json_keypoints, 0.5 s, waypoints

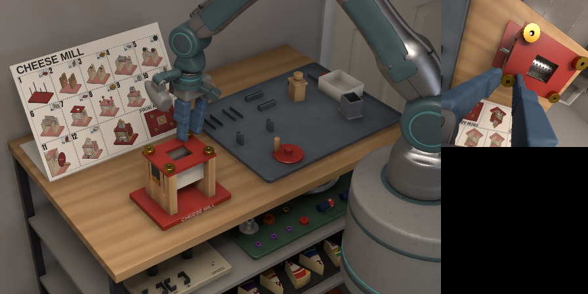R 476 337 153, -2 11 -99, -21 97 11, 25. Base. Camera -759 1073 1165, 67 -45 -59, -56 -83 1
{"arm": {"points": [478.1, 323.7, 272.2, 480.3, 314.8, 150.5, 470.9, 358.3, 155.4]}, "base": [0.0, 0.0, 0.000]}

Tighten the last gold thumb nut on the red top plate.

{"arm": {"points": [477.3, 324.4, 272.8, 478.4, 327.0, 152.4, 486.3, 345.4, 154.5]}, "base": [0.0, -0.2, 0.000]}
